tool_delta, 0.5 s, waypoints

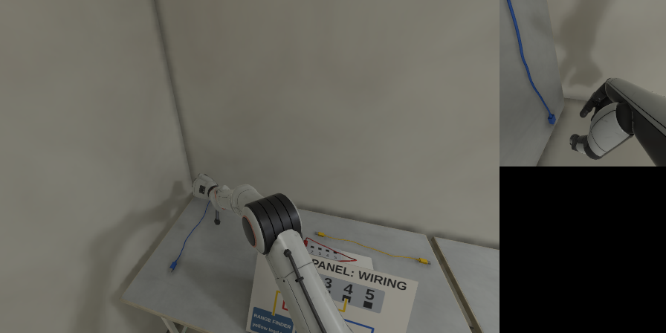R -202 720 811, 14 57 81, -97 -9 23, 26, tips 21 34 176, 22 99 178, 9 62 106, -14 57 94, -30 55 85. Base. Camera 815, 0 58 81, 100 0 0

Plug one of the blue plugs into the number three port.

R519511510506497491499t500500500i500499500m500500500r500500501l500500500 B501500500
